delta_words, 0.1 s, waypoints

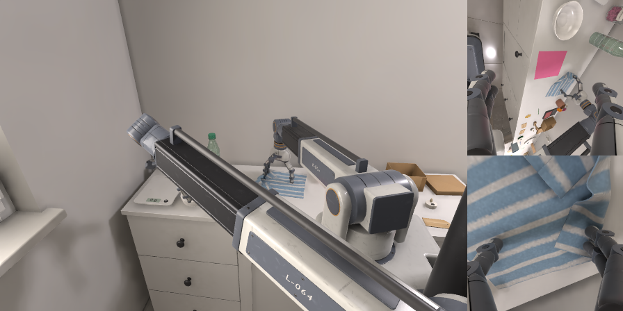R 173 660 1068, -3 100 3, -80 -4 60, 111, tips 0 -67 145, 12 61 147, -12 61 147. L -154 439 728, 29 83 47, -8 -47 88, 126, tips 0 75 145, 12 -74 147, -12 -74 147. Camera 1478, -2 46 89, 100 5 0

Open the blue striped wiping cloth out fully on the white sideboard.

R left 4 down 1 away 4 tipaway 1 tipleft 1 open 11t500495500i500508499m500507499 L right 0
